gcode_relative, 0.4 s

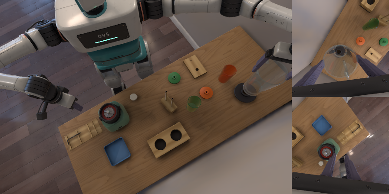R 367 -218 321, 0 -1 -100, -53 -85 1, 32. L 439 644 341, 0 0 -100, -53 -85 0, 118. Base. Camera 657 135 1067, -32 -4 -95, 22 97 -11

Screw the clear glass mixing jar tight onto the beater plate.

T1 G91 G1 X-25.4 Y62.4 Z-48.3 A0.2 B0.2 C6.0 S65.9
T2 G91 G1 X0.0 Y0.0 Z0.0 A0.0 B0.0 C0.0 S107.7
